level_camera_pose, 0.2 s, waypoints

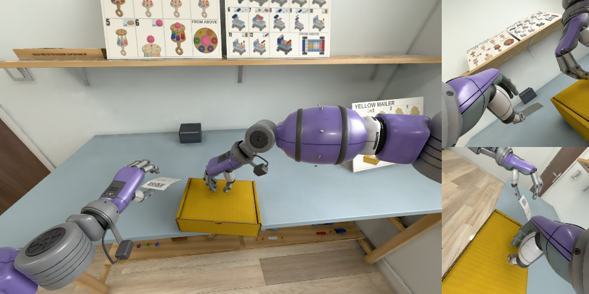R -4 378 303, 2 100 0, -99 2 16, 21, tips 15 29 124, 20 65 125, 4 65 125, -13 66 121. L -202 335 296, 11 71 70, -11 71 -70, 42, tips 15 -18 125, 21 -75 125, 4 -75 125, -12 -76 122. Base. Head 0 36. Camera 476, 0 58 81, 100 0 0
R499594326502600500401502516021t500500500i500500500m500500500r500500500 L450584324511571570489571430042t500500500i500500500m500500500r500500500 B500500500 E500500

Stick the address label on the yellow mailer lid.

R499596324502600500401502516021m500501501 L450584324511571570489571430041t500499500
